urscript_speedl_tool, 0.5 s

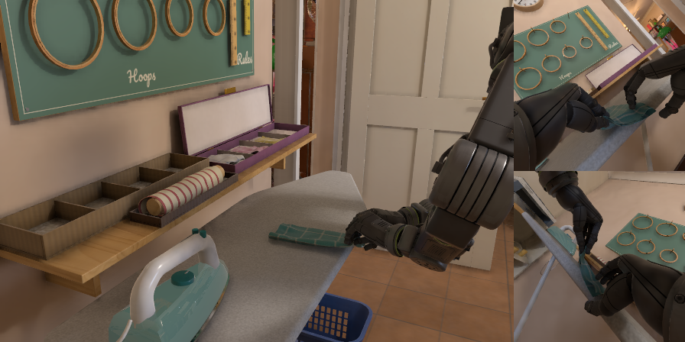R 254 488 979, -75 64 -14, -61 -76 -21, 40, tips 12 13 104, 17 66 105, 4 65 105, -10 66 102, -23 68 92. L 220 447 906, -39 72 58, 48 69 -54, 0, tips 13 -32 105, 20 -41 105, 3 -40 106, -10 -38 102, -24 -40 92. Base. Camera 1366, 0 30 95, 100 0 0

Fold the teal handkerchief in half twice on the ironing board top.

speedl(in_tool([0.005, 0.014, 0.020, 0.00, 0.00, 0.00]), a=5) # right
rq_move(128) # right
set_thumb([0.000, 0.000, 0.000]) # right
set_index([0.000, 0.000, 0.000]) # right
set_middle([0.000, 0.000, 0.000]) # right
set_ring([0.000, 0.000, 0.000]) # right
set_little([0.000, 0.000, 0.000]) # right
speedl(in_tool([0.000, 0.000, 0.000, 0.00, 0.00, 0.00]), a=5) # left
rq_move(255) # left
set_thumb([0.000, 0.000, 0.000]) # left
set_index([0.000, 0.000, 0.000]) # left
set_middle([0.000, 0.000, 0.000]) # left
set_ring([0.000, 0.000, 0.000]) # left
set_little([0.000, 0.000, 0.000]) # left
set_base([0.000, 0.000, 0.000])
